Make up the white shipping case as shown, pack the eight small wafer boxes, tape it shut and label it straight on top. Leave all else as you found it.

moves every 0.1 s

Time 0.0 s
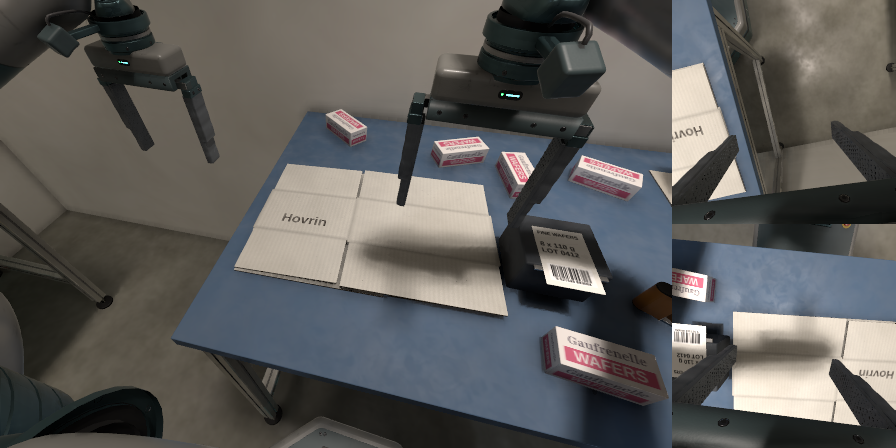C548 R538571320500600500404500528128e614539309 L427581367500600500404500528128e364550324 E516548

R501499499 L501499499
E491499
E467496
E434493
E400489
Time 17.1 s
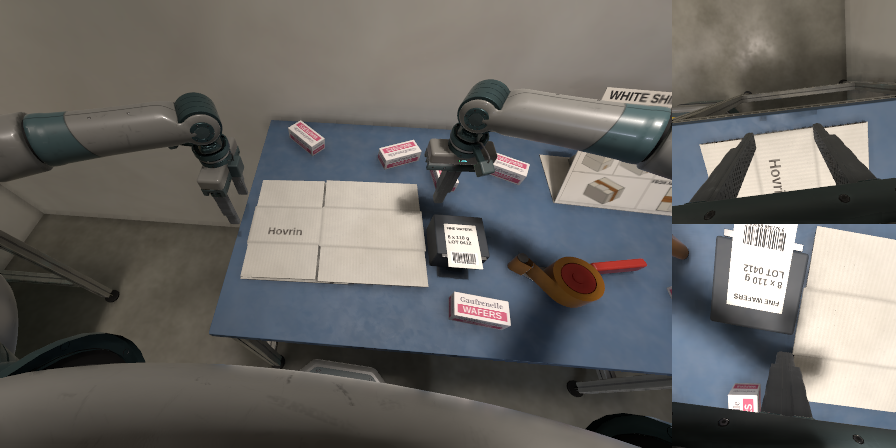C558 R562652363499600501400499505000e628567310 L437657360500600500505500600079e365574318 E508558

L500499499
hold
hold
L500498498
hold
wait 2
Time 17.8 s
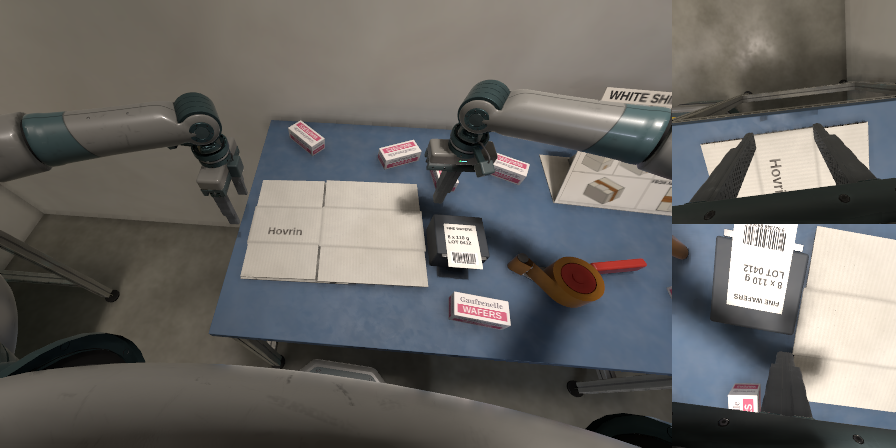C558 R562652363499600501400499505000e628567310 L437657360500600500505500600079e365574318 E508558

hold
R500507498 L500507499
R499516497 L500515499
R499523496 L500523498
R499525497 L500525498
R499525498e494512502 L501525498
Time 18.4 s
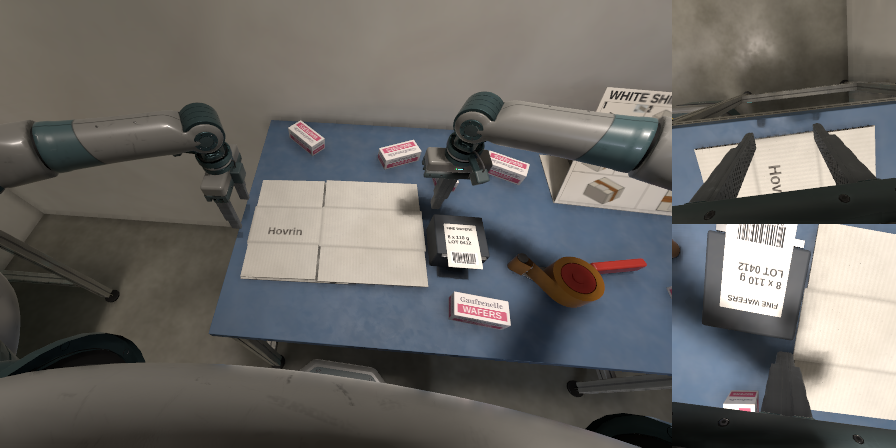C558 R562658362499600501400499505000e627571309 L437663360500600499505501600079e366577318 E508558

R498526498 L501525499
R498525498 L501524499
R499525498 L500523499
R499525497 L500516499
R499525498 L501509499
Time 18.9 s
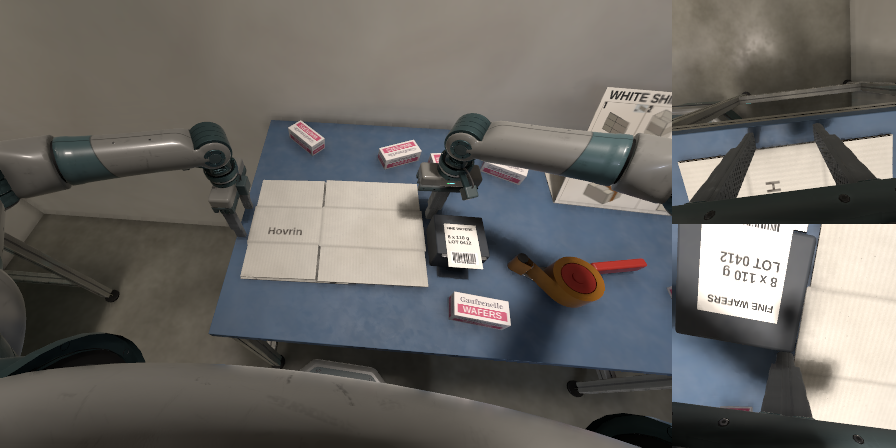C558 R561669361499600501400499505000e625576310 L437673360500600499505501600079e367582317 E508558

R499517498 L502502499
R498509499 L503500500
R497502500 L503500499
L503501499
R498499499
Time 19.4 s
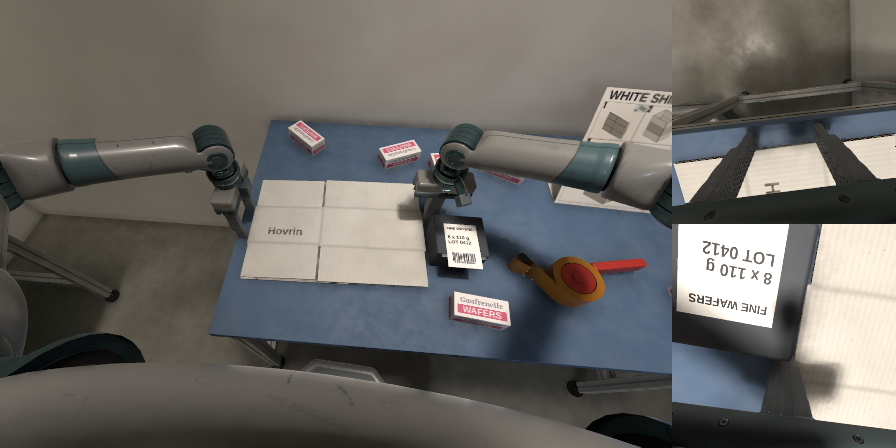C558 R560674361499600501400499505000e623579310 L438674360500600500505500600079e368583318 E508558

hold
hold
hold
R499499500
R497499500
R497498500
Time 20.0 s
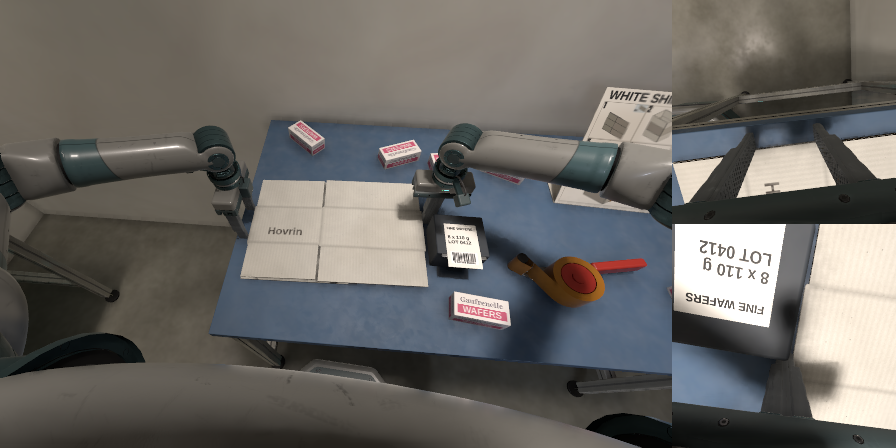C558 R559674362499600501400499505000e623579310 L438675360500600500505500600079e368583318 E508558

R497497499
R498495499
R498493499
R498490499
R498487499
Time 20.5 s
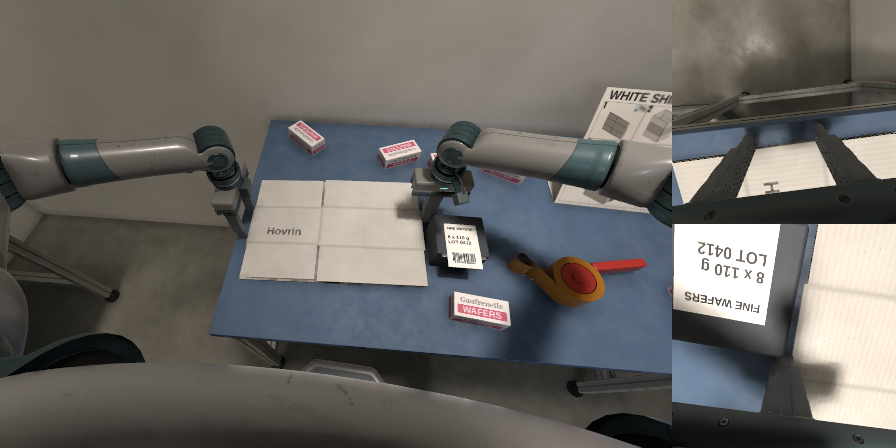C558 R559673362499600501400499505000e622579310 L438675360500600500505500600079e368583318 E508558

R498483499500500499500
R498480499500500498500
R497478499500500498500e496486507
R496476499500500498500
R494473500500500498500
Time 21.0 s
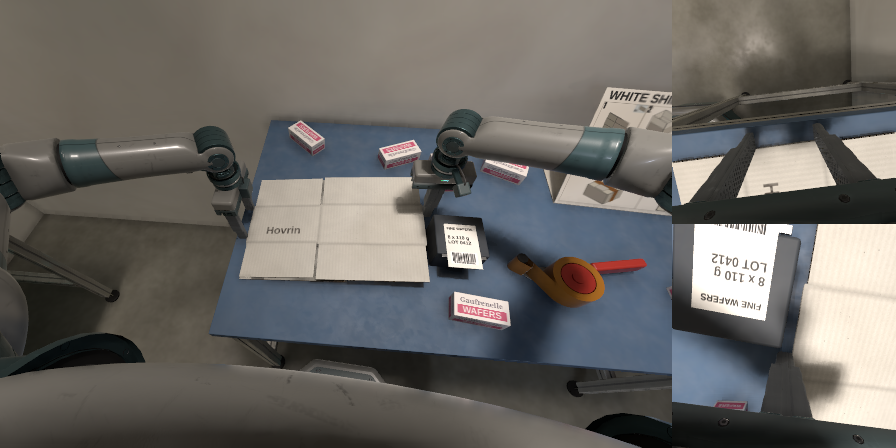C558 R558666362502600501400502505000e622574312 L438675360499600500505500600080e368583318 E508558

R491471500500500497500
R487468500499500496500
R484468500499500496500
R485476500
R489486499
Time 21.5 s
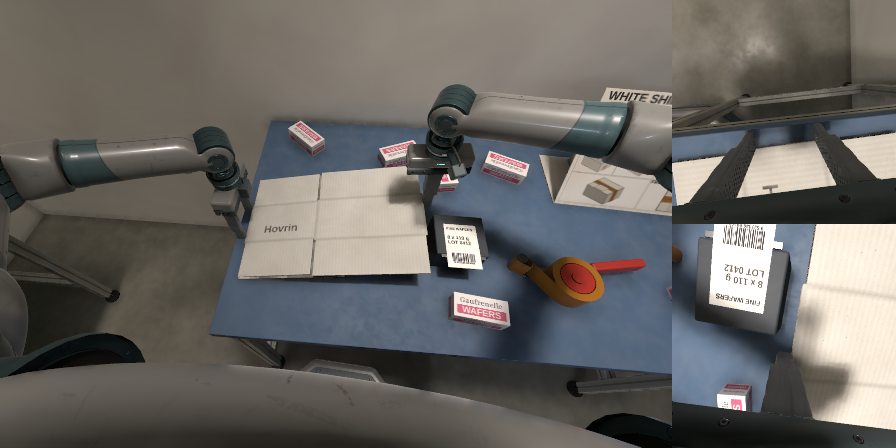C558 R556654362508600500401508506000e618568316 L437675360498600500505500600080e368583318 E508558

L506499499500501498500
hold
hold
hold
R493499499500500501500 L507499499
L508500499500501497500
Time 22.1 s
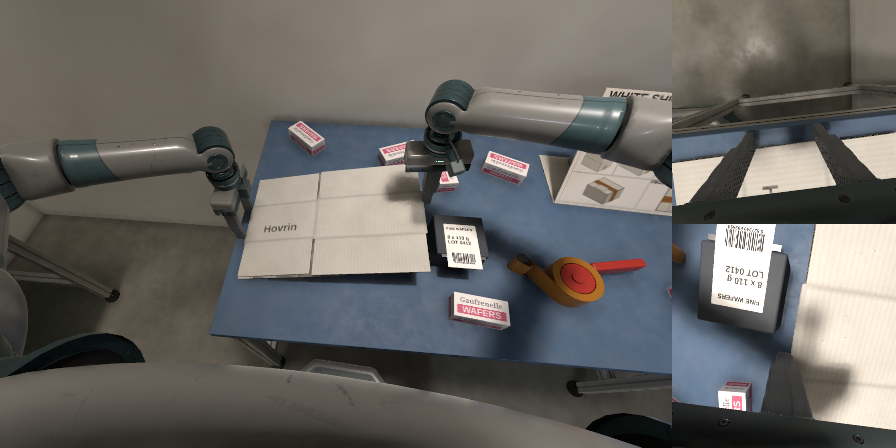C558 R555652362510600500401510505000e618567317 L436675360498600500505500600080e368583318 E508558

R492499499500500500500 L509500499500501496500
R491500498500500500500 L510500499
R491500498500500500500 L510501499500501496500
R490501498 L511501499500501496500
R489501498500500501500 L512501499
